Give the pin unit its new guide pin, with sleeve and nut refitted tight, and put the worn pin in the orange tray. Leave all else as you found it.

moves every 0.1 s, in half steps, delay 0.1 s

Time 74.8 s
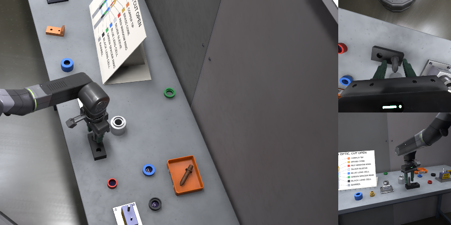C557 R485884466500600500437500578043e413782427

R497506500
hold
hold
R499498499500500500470
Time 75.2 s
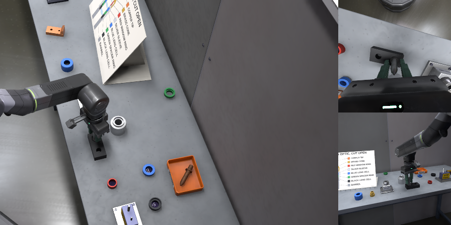C557 R485885466500600500437500578029e413782427

hold
hold
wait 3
R499494499
R499490499
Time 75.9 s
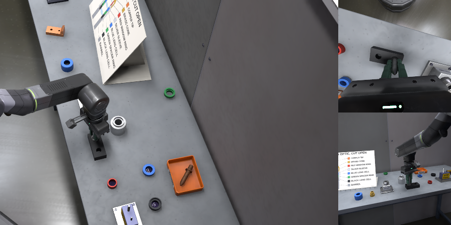C557 R485885466500600499437500578015e413782428

R499488499
R499488499
R500484500
R500482500
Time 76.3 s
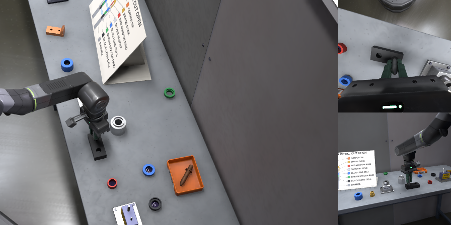C557 R485883466500600499437500578015e413782427

R499478499
R497472500
R497464500
R497458500
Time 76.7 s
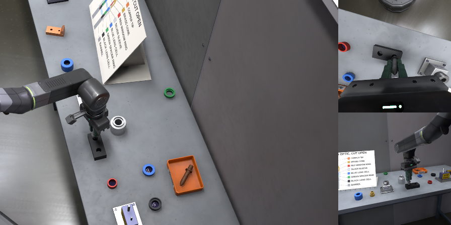C557 R485878466500600499437500578015e412781426

R496452501
R494450505
R491452511
R491456519
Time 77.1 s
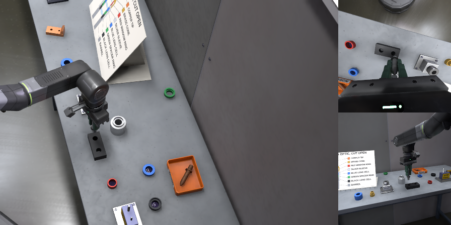C557 R484868467500600500437500578015e409778424

R489464532
R490472542
R491484546
R490492548
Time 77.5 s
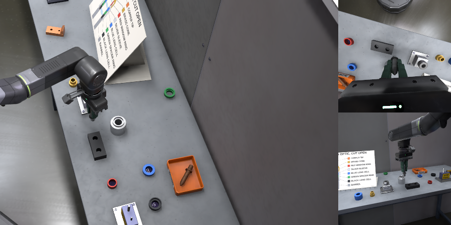C557 R482862475500600499437500578015e407778426

R487496548
R485498546
R487498548
R488498549
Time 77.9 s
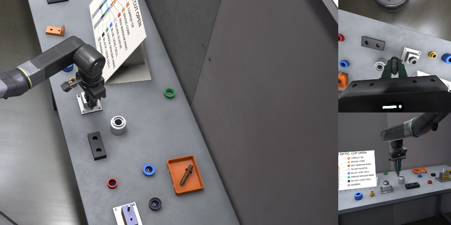C557 R480861486500600499437501578015e407781432

R487498550
R485496549
R487498548
R490500548
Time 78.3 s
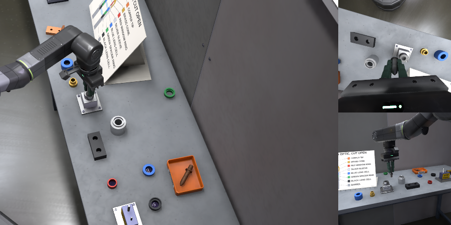C557 R477861498500600499437501578015e408785438

R491506538
R492512527
R495516515
R498518507
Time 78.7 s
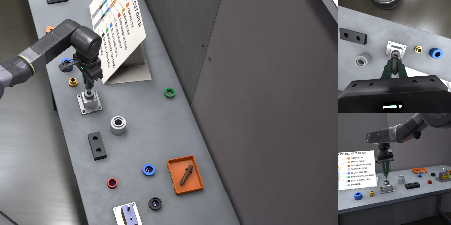C557 R476864506500600499437500578015e409788444

R499516501
R499512499
R499508499
R497506497
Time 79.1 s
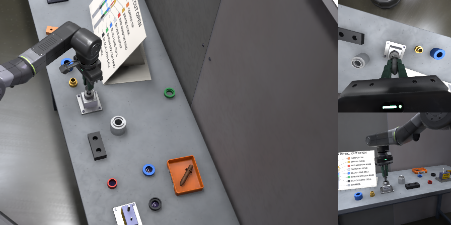C557 R476867507500600500437500578015e409790445

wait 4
R500498497
hold
R499498496
R499498496
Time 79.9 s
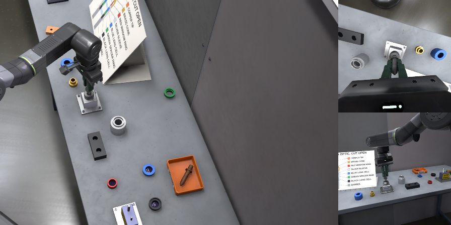C557 R476868506500600499437500578015e409790445

hold
hold
R499500499
hold
R499502499
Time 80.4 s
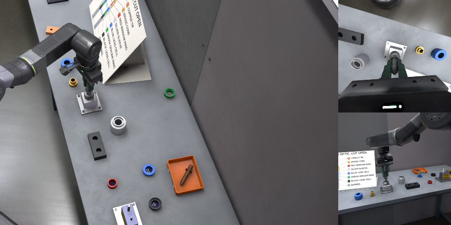C557 R476869506500600499437500578015e409790445

R497502497
R497504497
R499502499
R499502499
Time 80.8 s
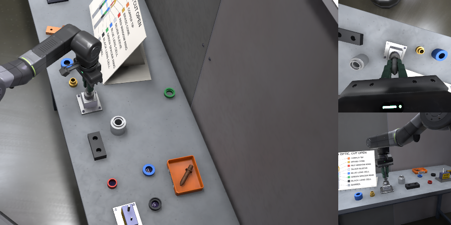C557 R476870506500600500437500578015e409790445

hold
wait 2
R499500499
R499502499
R499504499
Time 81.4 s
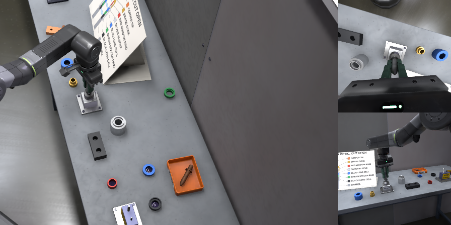C557 R476871506500600500437500578015e410790445

R499504499
R499504499
R497504500
R497506500
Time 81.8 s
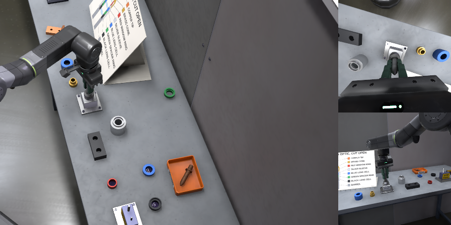C557 R476872506500600499437500578015e410790446

R497506497
R497504497
R497502497
R497502497
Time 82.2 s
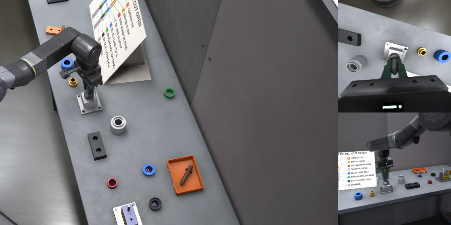C557 R476874506500600499437500578015e410791446

R499504496
hold
hold
R497500497
R499498496500500500533
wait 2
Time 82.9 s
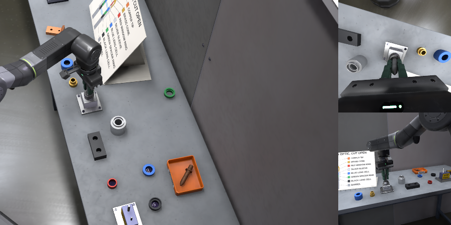C557 R476874506500600500437500578015e410790446

hold
hold
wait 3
R499490499
R497482497
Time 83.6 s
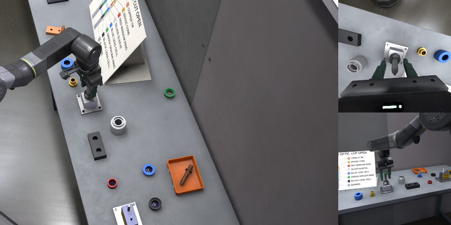C557 R476874506500600500437500578048e410790446

R496474498
R497468500
R499460499
R497452497
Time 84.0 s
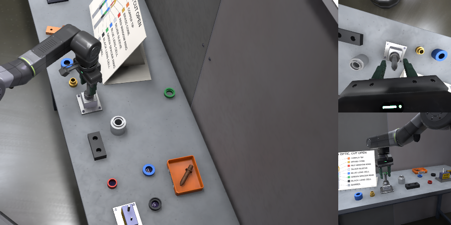C557 R476868506500600500437500578048e409789445

R494446500500494500500
R493446507500486500500
R481462520500478500500
R467480533500472500500
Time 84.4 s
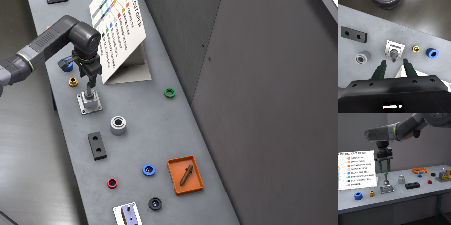C557 R475858507500600500433500575048e408788444

R461492541500470500500
R461496541500470500500
R461502541500470500500
R463508540500470500500
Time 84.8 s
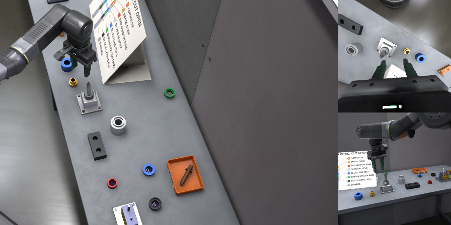C557 R468856516500600499419500558048e405789448

R466520537500470500500
R469532534501468501500
R476542524501468501500
R484550515501470499500
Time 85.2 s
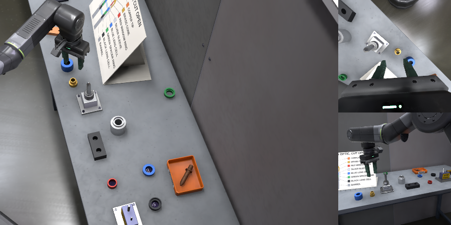C557 R460861525500600499406500534048e402793454

R491554508501470499500
R496554501500472500500
R499556499500476500500
R499558496500482500500
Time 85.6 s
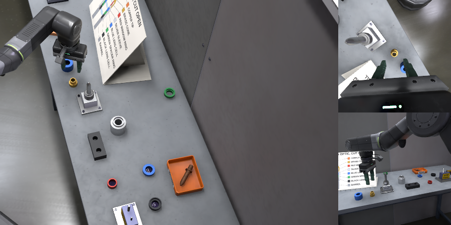C557 R458872527500600499401500515048e402794456

R499556496
R499552499
R500544500
R499536499
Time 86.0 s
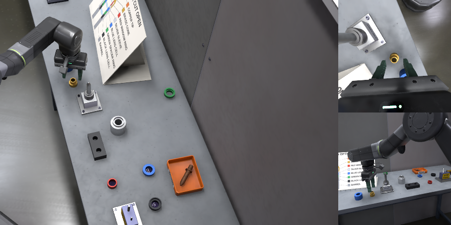C557 R458885527500600499400500507048e404797458

R499524499
R499518499
R499514499
R499510499
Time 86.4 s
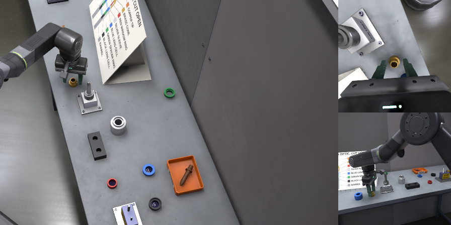C557 R459892527500600499400500508048e404799460

R499506499
hold
hold
hold
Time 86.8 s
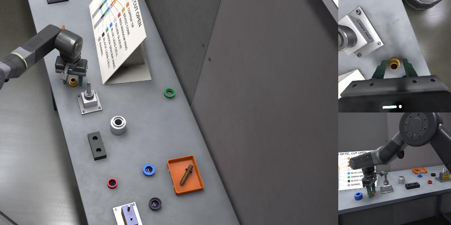C557 R459893527500600499400500508048e405800460

R500498497501500499492
R500500497
R499502499
R500504500
hold
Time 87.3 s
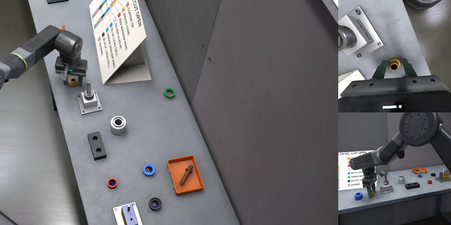C557 R459894527500600500400500508040e405800460

R499498499
R499496499500500500460
hold
R499498499
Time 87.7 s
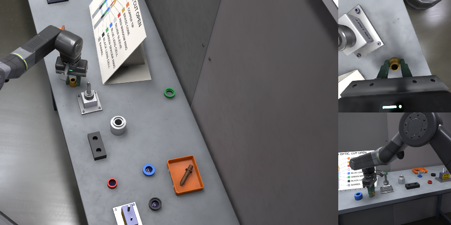C557 R459894527500600500400500508030e405800460

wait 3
R499492499
R499486499
R499480499
R499476499
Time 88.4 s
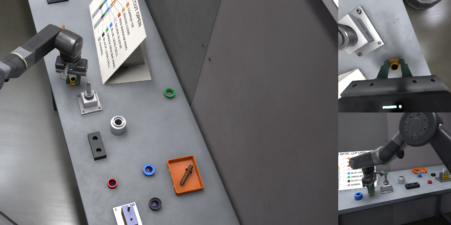C557 R459892527500600500400500508030e404800460

R499470499
R499462499
R499454499
R499448499
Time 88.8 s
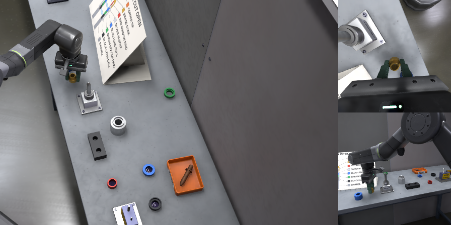C557 R459886528500600500400500508030e404798459

R499446499
R500446497500498500500
R502448496500492500500
R500448494500486500500
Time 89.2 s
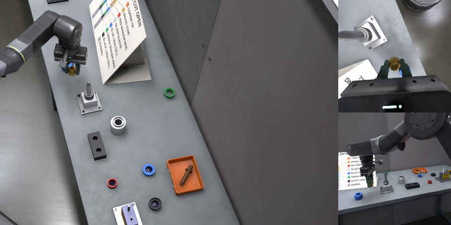C557 R459875527500600500400500506030e403796457

R499450496500478500500
R500450494500470500500
R505450490500468500500
R511450485500468500500
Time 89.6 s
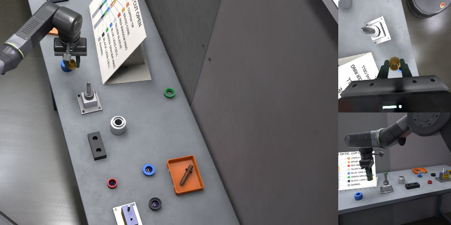C557 R459864527500600500401500487030e402794455

R518456478500468500500
R520464471500468500500
R524474464500466500500
R527482459500466500500
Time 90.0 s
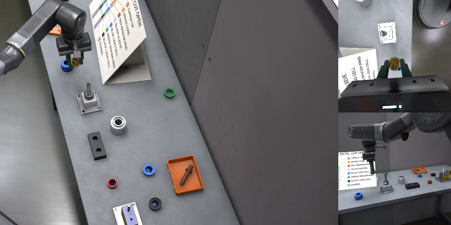C557 R463856522500600500407500463030e403792452

R530490459500468500500
R529492460500470500500
R529496457500476500500
R527498459500482500500
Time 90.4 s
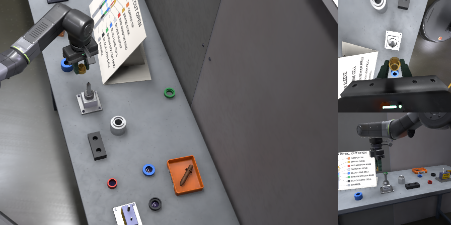C557 R470854513500600500418500442030e406789447

R526504463500490500500
R521514470
R512518481
R503520492
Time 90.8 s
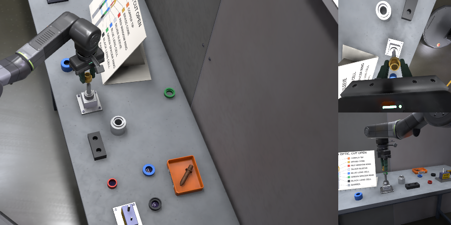C557 R476856506500600500422500437030e408788444

R501518499
R501514501
R500510500
R497506497
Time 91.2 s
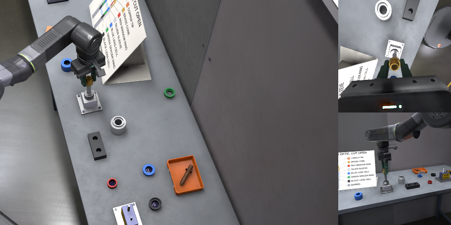C557 R476860506500600500422500437030e409789444

hold
hold
hold
R500500500
R500504500
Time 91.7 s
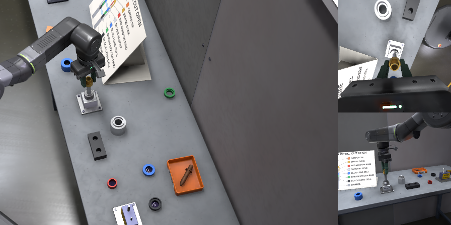C557 R476861506500600500422500437030e409789444

R500506500
R499506499
R499508499
R499508499
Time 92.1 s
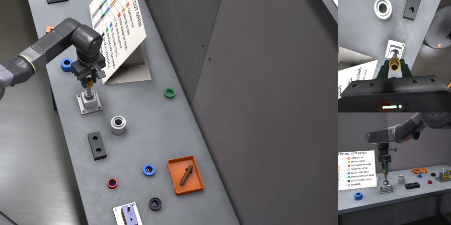C557 R476863506500600500422500437030e409789445

R497508497
R497508497
R496508498
R496508498
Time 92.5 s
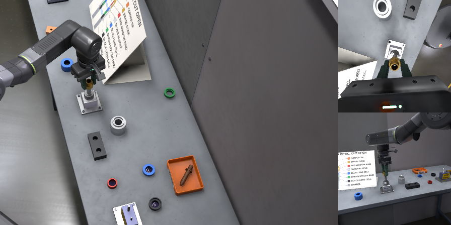C557 R476865506500600500422500437030e409789445

R497508497
R499506499
hold
hold
